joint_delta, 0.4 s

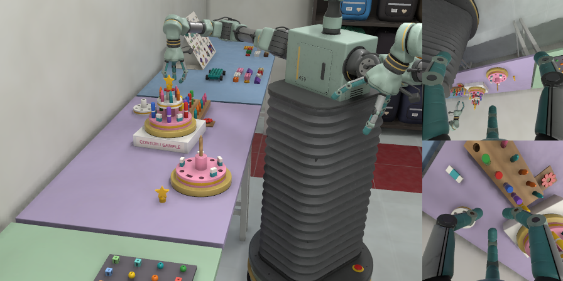R joints 112 98 -102 97 -136 125 75, 299 -617 170, 0 0 -100, 49 87 0, 39, tips 0 -28 147, 24 14 147, -24 14 147. L joints 21 102 6 117 -85 106 51, 323 379 342, 17 -39 -91, 61 76 -21, 142, tips 0 82 147, 71 -41 147, -71 -41 147. Torso joints 329. Base. Camera 1384 1116 831, -54 -73 -43, -80 59 1

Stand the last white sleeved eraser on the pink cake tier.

R566552279253609240513501t500500500i500500500m500500500 L500498498501498499501500 T501 B500500500
